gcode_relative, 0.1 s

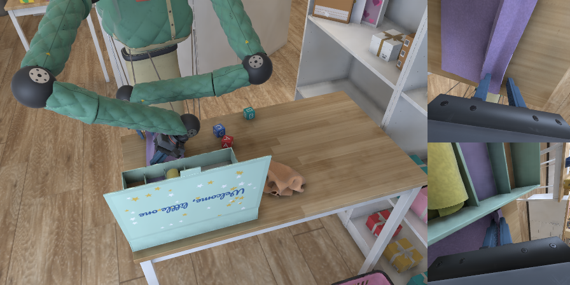R 573 -210 33, -11 -70 -71, -11 -70 71, 7. L 383 -188 19, 3 18 -98, -15 -97 -18, 34. Base. Camera 1492 -335 962, -67 28 -68, 42 91 -4

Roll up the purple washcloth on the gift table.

T1 G91 G1 X0.0 Y1.4 Z-2.0 A-0.2 B0.0 C0.0 S7.5
T2 G91 G1 X0.0 Y0.0 Z0.0 A0.0 B0.0 C0.0 S34.1
